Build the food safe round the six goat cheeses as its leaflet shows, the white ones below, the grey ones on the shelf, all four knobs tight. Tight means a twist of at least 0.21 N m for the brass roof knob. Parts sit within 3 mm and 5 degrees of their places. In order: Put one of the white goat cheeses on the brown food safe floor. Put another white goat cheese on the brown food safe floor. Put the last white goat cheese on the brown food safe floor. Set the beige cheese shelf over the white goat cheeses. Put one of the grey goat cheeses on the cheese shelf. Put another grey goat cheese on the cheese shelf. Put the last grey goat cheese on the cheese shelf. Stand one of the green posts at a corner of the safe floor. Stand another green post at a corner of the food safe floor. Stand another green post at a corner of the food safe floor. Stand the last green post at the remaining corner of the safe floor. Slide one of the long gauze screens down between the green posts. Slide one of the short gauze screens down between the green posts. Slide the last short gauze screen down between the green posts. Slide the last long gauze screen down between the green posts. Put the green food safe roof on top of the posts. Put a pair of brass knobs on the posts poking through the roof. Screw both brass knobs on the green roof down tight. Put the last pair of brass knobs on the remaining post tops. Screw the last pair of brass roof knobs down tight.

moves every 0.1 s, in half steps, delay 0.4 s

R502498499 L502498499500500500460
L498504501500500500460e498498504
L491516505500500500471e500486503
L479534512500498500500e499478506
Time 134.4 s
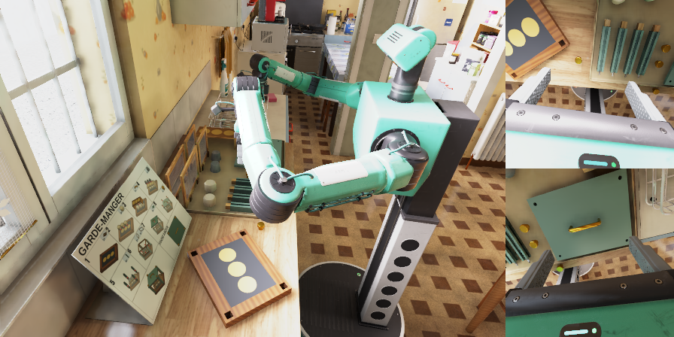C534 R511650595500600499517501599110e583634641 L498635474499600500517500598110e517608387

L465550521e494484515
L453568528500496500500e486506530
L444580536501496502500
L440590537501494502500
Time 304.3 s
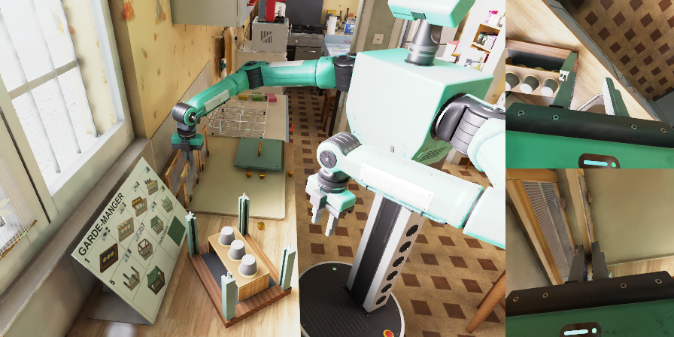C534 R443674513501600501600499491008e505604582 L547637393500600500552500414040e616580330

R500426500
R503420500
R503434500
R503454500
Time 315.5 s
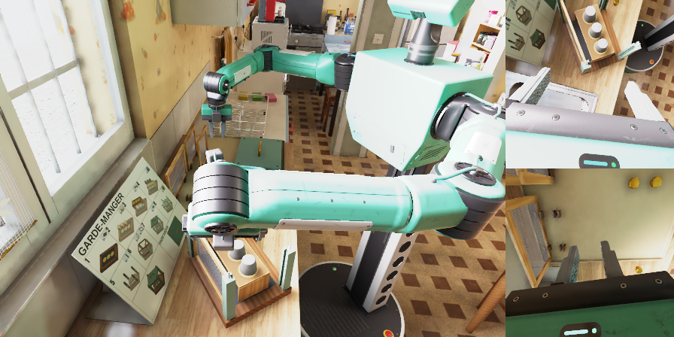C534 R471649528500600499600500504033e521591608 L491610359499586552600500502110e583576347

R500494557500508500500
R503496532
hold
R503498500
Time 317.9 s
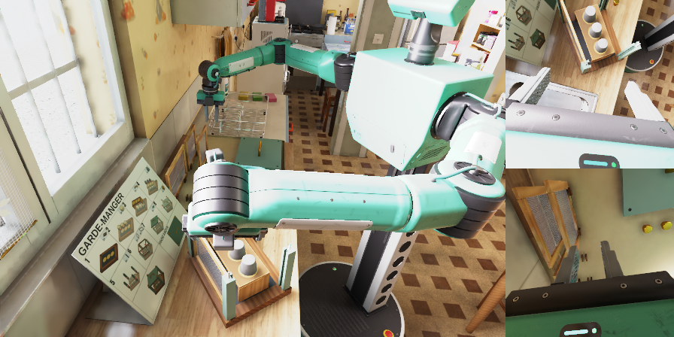C534 R459652565501600500600499490033e535588620 L491610359499586551600500502110e583576348

R498548501
R503546500
R503540500
R503532500
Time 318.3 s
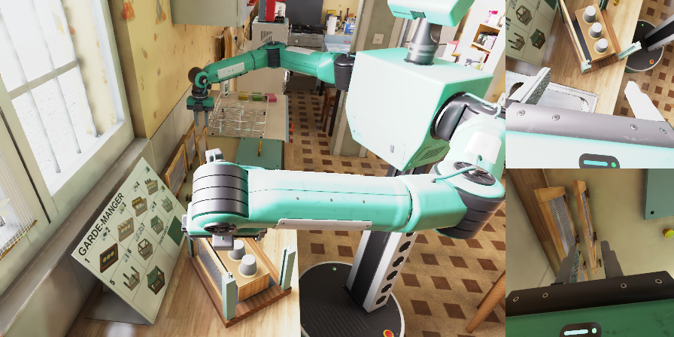C534 R448662568500600500600500490033e528591615 L491610359499586551600500502110e583575347

R502522499
R504514499
hold
hold
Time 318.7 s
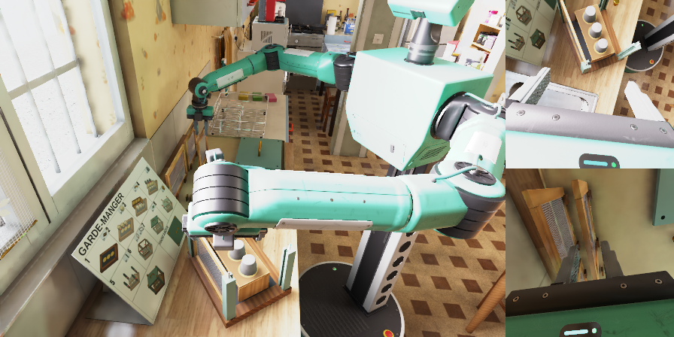C534 R448672568500600500600500491033e527593613 L491610359499586551600500502110e583575347

R502496499500500500468
hold
hold
hold
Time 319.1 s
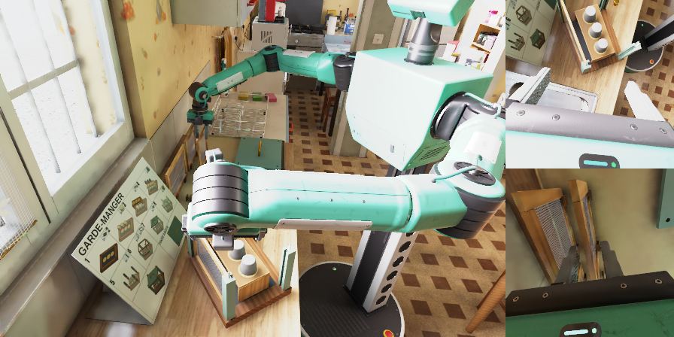C534 R448675569500600500600500491033e527594613 L491610359499586551600500502110e583575347

hold
R502490499
R502480499
R502462499
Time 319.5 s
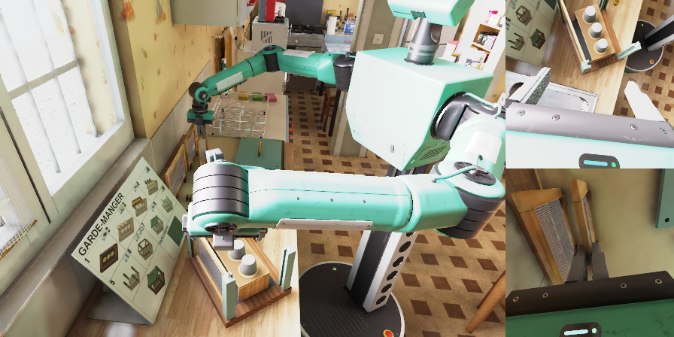C534 R448675569501600500600499491008e527594613 L491610359499586551600500502110e583575347

R502444499
R502428499
R502420499
R504430499
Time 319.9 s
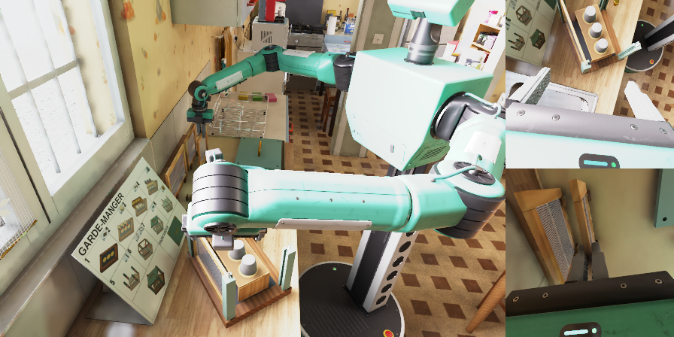C534 R448671568501600500600499491007e527593613 L491610359499586551600500502110e583575347

R503448500
R503472500
hold
hold
